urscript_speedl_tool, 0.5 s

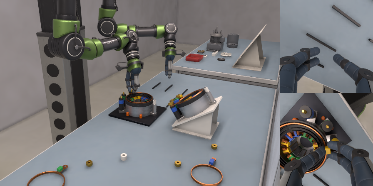R -32 469 1170, -4 100 0, -44 -1 90, 2, tips 0 -9 145, 12 11 146, -12 10 146. L 163 473 1415, 0 100 0, -3 0 -100, 26, tips 0 22 146, 12 -21 147, -12 -21 147. Base. Camera 1365, 0 38 92, 100 0 0

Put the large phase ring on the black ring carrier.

speedl(in_tool([0.002, 0.001, 0.003, 0.00, 0.00, 0.00]), a=5) # right
rq_move(233) # right
set_thumb([0.000, -0.038, 0.013]) # right
set_index([0.000, 0.022, 0.008]) # right
set_middle([0.000, 0.023, 0.008]) # right
speedl(in_tool([0.000, 0.000, 0.000, 0.00, 0.00, 0.00]), a=5) # left
rq_move(203) # left
set_thumb([0.000, 0.000, 0.000]) # left
set_index([0.000, 0.000, 0.000]) # left
set_middle([0.000, 0.000, 0.000]) # left
set_base([0.000, 0.000, 0.000])
